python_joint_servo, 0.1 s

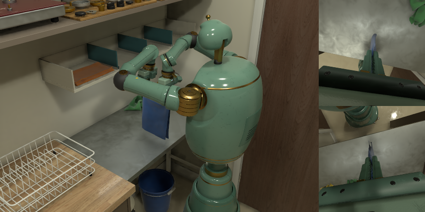R joints 112 7 -92 113 135 -96 134, 298 43 1152, 0 5 -100, 0 100 5, 5. L joints 102 18 -84 99 132 -122 -58, 447 42 1168, 14 5 -99, 0 -100 -5, 4. Torso joints 412. Base. Camera -592 1252 1919, 54 -69 -48, -79 -61 -1
right.servo_j([1.949, 0.126, -1.611, 1.974, 2.354, -1.682, 2.338])
right.gripper.move(0.005)
left.servo_j([1.772, 0.313, -1.470, 1.722, 2.306, -2.130, -1.007])
left.gripper.move(0.004)
torso.move(0.412)
base.move(0.000, 0.000, 0.000)

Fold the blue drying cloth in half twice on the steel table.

right.gripper.move(0.004)
left.gripper.move(0.001)
